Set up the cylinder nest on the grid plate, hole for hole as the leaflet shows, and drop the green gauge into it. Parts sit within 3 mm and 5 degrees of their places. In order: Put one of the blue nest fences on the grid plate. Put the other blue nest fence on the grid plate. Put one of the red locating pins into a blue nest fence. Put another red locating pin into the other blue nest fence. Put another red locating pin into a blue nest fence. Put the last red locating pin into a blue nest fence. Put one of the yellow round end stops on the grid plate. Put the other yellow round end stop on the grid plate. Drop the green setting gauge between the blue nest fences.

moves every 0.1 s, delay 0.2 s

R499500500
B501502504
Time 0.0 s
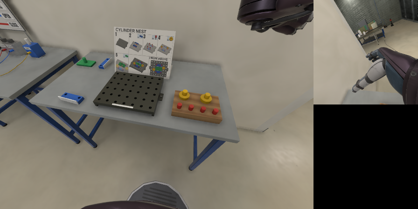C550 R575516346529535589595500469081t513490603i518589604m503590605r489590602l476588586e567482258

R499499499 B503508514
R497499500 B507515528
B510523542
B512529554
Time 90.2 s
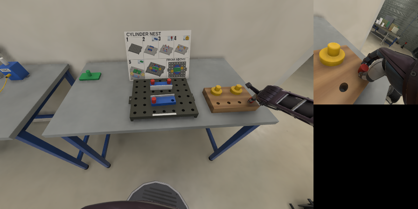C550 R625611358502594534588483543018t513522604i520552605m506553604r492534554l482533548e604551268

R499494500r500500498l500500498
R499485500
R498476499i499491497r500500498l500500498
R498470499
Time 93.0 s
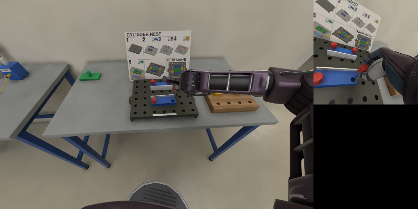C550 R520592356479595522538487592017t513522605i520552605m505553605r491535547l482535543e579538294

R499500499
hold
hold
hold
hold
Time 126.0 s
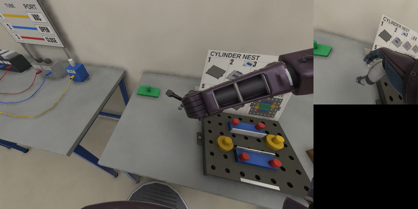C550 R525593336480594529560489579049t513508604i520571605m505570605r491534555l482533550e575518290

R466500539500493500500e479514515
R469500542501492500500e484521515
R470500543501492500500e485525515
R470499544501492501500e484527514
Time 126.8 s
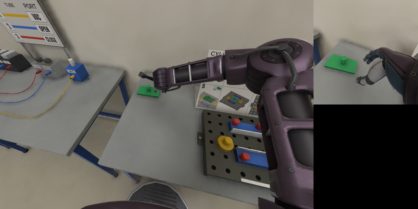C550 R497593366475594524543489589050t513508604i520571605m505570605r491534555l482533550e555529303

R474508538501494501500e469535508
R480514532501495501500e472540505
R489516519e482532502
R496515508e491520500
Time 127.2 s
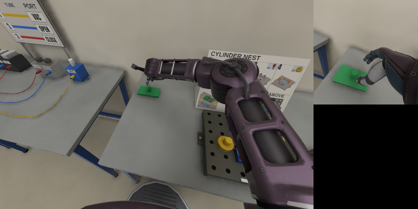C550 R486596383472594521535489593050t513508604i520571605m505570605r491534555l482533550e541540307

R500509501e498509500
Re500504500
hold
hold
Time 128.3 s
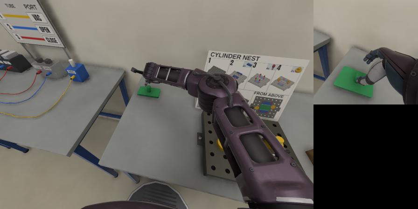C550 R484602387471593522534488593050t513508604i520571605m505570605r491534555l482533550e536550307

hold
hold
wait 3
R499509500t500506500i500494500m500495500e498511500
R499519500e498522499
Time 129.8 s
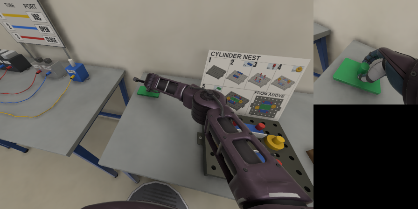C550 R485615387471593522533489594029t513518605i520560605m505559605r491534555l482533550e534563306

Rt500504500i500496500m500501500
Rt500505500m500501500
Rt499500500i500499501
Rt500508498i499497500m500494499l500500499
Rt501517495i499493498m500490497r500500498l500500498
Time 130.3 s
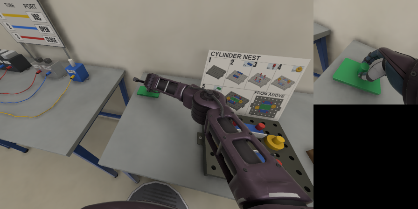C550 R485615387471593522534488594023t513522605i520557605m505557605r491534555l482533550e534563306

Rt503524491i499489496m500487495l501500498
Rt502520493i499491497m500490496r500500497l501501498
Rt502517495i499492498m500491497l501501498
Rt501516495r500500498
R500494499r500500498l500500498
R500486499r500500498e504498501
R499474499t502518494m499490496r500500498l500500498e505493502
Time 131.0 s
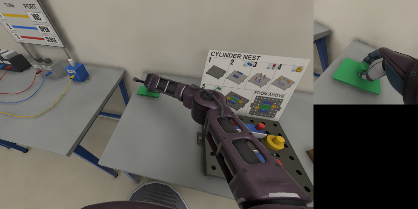C550 R485615387471593522534489594019t513524604i520555605m506555605r492534552l482534547e534563306

R500462499t502517495r500500498e507484503
R499455499t502519494i498491497m499489496r500501498l500501498
R500454499t502521493i498490497
R500462499t502524491i498489496m500488495r500501499
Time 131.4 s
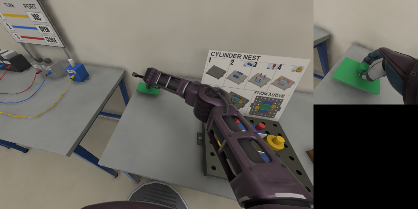C550 R485606387471593522534488593019t513524604i520555605m505555605r492534550l482534545e537559306

R499472499r500501499l500501499
R499483499
R499491499r500501499
hold
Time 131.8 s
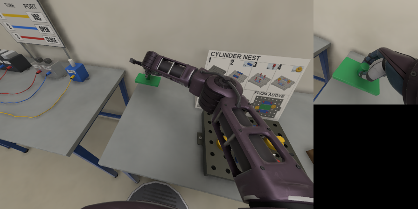C550 R485590387471593522534488593019t513524604i519555605m505555605r492535548l482535543e538551307

hold
hold
B496499500
B486494500
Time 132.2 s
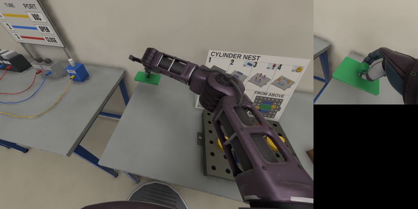C550 R485588387471593522534489594019t513524604i519555605m505555605r492536547l482535543e538549307

B472489500
B459484500
B450480500
B448479500
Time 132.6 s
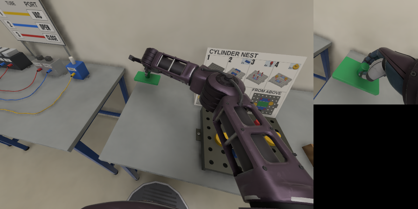C550 R485589386471593521534489594019t513524604i519555605m505555605r492536547l482535543e538549308

B451480500
B458483500
B469488500
B484494500
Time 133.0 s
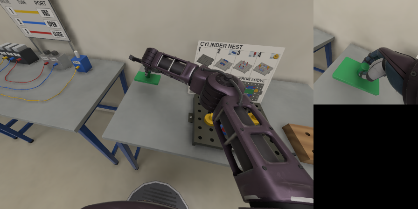C549 R485588387471593522533488593019t513524604i519555605m505555605r492536547l482535543e538550311

hold
hold
hold
hold
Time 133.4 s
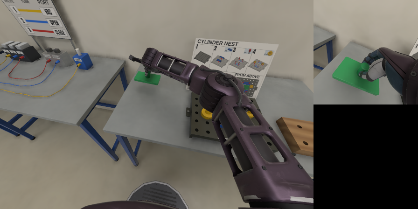C550 R485588387471593522534488593019t513524604i519555605m505555605r492536547l482535543e538550308

hold
hold
hold
hold
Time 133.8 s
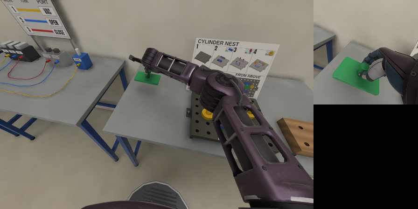C550 R485588387471593522534488593019t513524604i519555605m505555605r492536547l482535543e538550307

hold
R501498498
R509498494t501523492
R519499489
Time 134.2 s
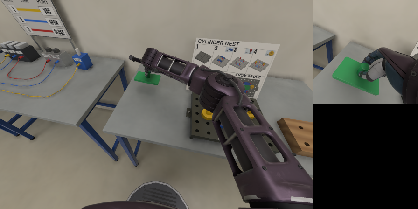C550 R485588387471593522534489594019t513524604i519555605m505555605r492536547l482535543e538550307

R532499483
R541498479
R547498476499500500500
R548498475499500499500
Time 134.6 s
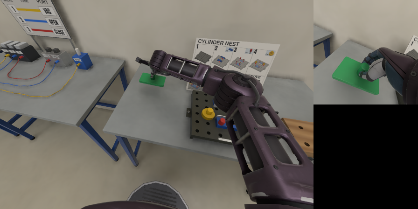C550 R494588382471593522534488593019t513523604i519555605m505555605r492536547l482535543e548549306

R548499475
R548499475499500499500
R548499474
R548499474
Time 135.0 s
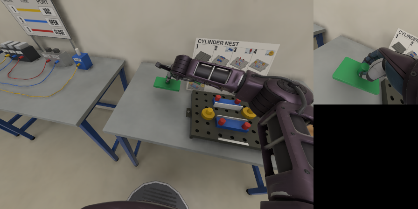C550 R514588372472593522534488593019t513523604i519555605m505555605r492536547l482535543e570548300

R548499475498500499500
R547499475
R548499475
R548499475
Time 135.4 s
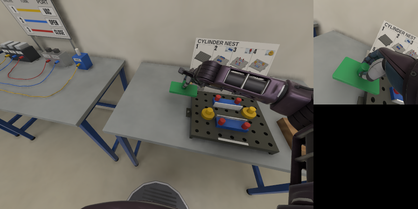C550 R534588362473594521534489593019t513523604i519555605m505555605r492536547l482535543e588548288

R548499475499500499500
R548499475
R547498475
R547498475499500500500
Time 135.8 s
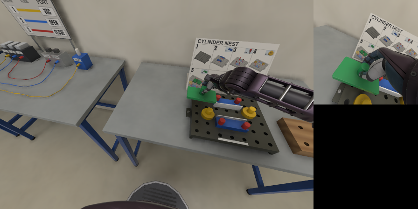C550 R554588352474594520534490594019t513523604i519555605m505555605r492536547l482535543e602548272

R546500476
R546502476499500499500
R541508479
R533514482
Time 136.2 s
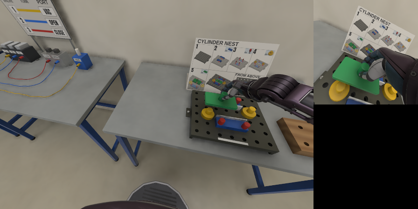C550 R574588342474595519534490594019t513523604i519555605m505555605r492536547l482535543e610548254

R518516490
R506514496
R499508499
hold
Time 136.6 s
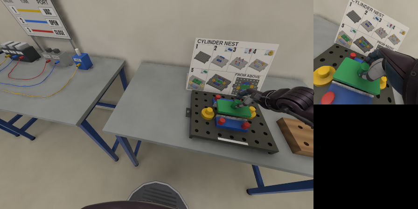C550 R586594336474595519534491594019t512523604i519554605m505555605r492536547l482535543e613550243

R499499499
hold
Rt503524491i499490497m499487495
hold
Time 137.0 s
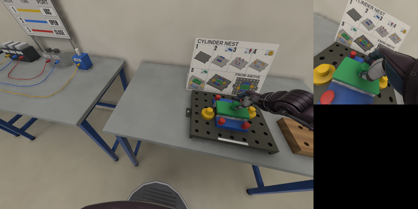C550 R586596336474595519534491594019t512523604i519554605m505555605r492536547l482535543e613550243

hold
hold
hold
R498499501
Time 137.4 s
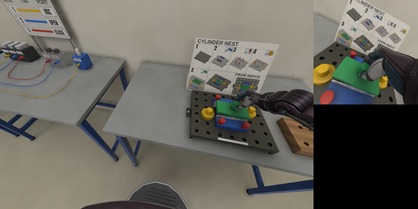C550 R586595336474595519534491594018t513524604i520555605m504554605r492536547l482535543e613550243

hold
hold
hold
hold
hold
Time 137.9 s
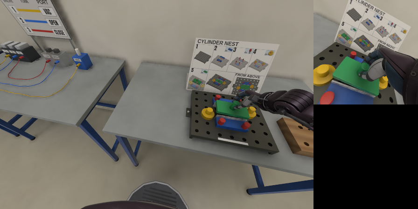C550 R586596337474595519534491594018t513524604i520555605m504554605r492536547l482535543e613550243

hold
R498499499500499499500
R498499500500496498500
R498500500500496498500t501523492
R499501500
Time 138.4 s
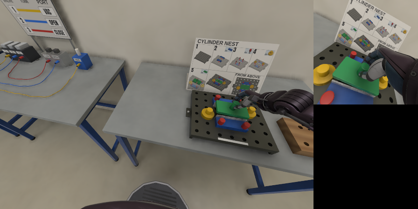C550 R586596337475595518532490594018t513524604i520555605m504554605r492536547l482535543e613550243

R499502500
R499502500
R498503499
R498504499
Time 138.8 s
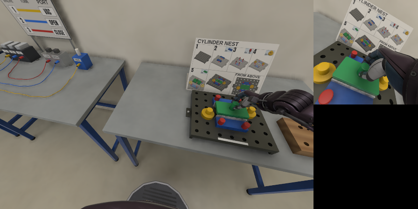C550 R586597337476595518530490595018t513523605i520555605m504554605r492536547l482535543e613551243

R499504499
R499504499
R499504499
R499504499
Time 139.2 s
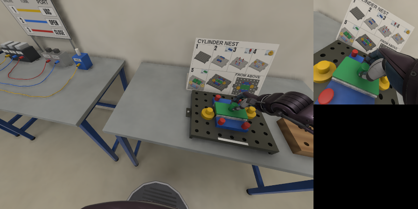C550 R586599337475595518530490595018t513523605i520555605m504554605r492536547l482535543e613551244

R499504499
R499504499
R499504500
R499504499
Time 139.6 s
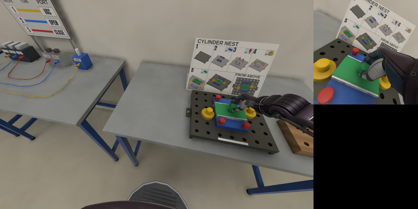C550 R586601337476595518530490595018t513524605i520555605m504554605r492536547l482535543e613552244

R499504499e500498501
R499504499
R498504500
R498504499
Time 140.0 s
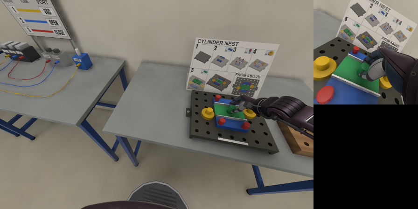C550 R586603337476595518530490595018t513524605i520555605m504554605r492536547l482535543e613552244

R499502499
hold
R499500499
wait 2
Rt500512497i499495499m501493498
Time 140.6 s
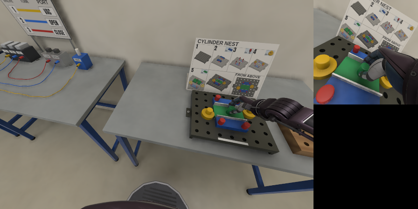C550 R586605337476595518530490595019t513523605i520555605m504555606r492536547l482535543e613552244

Rt500499500i500499500m500499500
Rt500498500i500502500m500502500
Rt500496500i500504500m499504500
Rt500493500i500508500m500508500r500500501l500500501
R499499500i500508500m501507499r500497503l501497503
Rt500496500i500503500m501504499r500498505l500499503
Rr500499503l501498505
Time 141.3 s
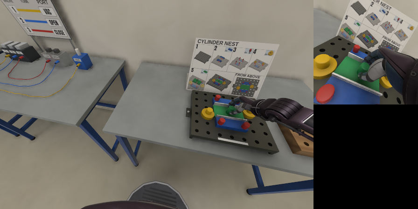C550 R586605337476595518530490595028t513519605i520559605m504559606r492536547l482535543e613552244

R499492500t499488500i500511500m500512500r500500502
R499482499t499487500i500512500r500500502l500499503
R500469498
R502458496r500500502l500500501
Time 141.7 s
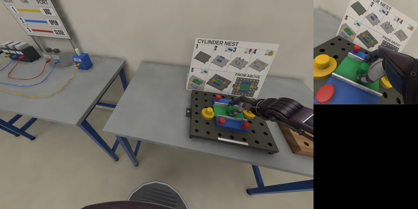C550 R586604337476595518530490595039t513513605i520565606m505565605r492534552l482533548e613552244

R507453491r500500502l500500501
R513455484i500501500
R519461477
R523467473r500500501
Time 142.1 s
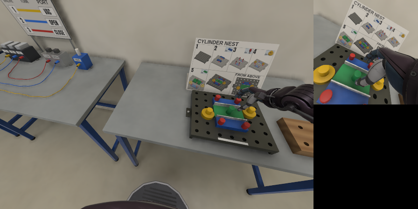C550 R588588335476595518530490595060t512503605i520575605m505575605r492533554l482532549e613548241

R520476476500499500500
R515483482
R508490491
R502497497
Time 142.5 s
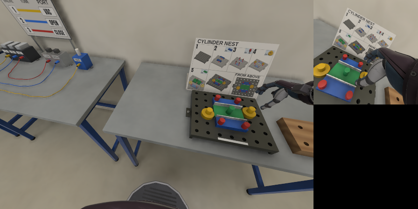C549 R596575325476595518529490595060t512502605i520576605m505575605r492533555l482532550e614546230

hold
R499500500
hold
hold
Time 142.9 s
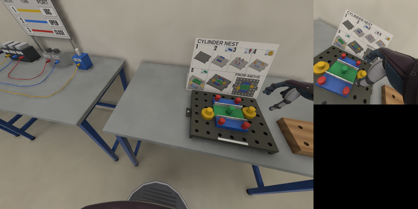C550 R598572323475595518529490595060t512502605i520576605m505575605r492533555l482532550e614546227

hold
hold
hold
hold
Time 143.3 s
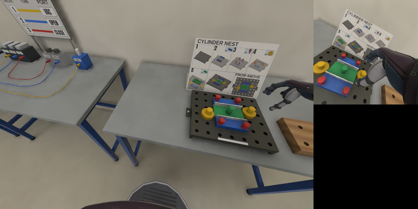C550 R599572323475595518529490595060t512502605i520576605m505575605r492533555l482532550e614546227

hold
hold
hold
hold
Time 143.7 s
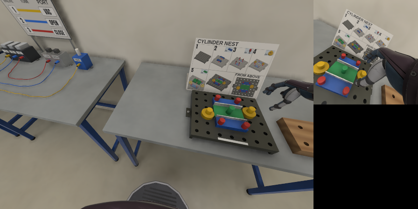C550 R599572323475595518529490595060t512502605i520576605m505575605r492533555l482532550e614546227

done
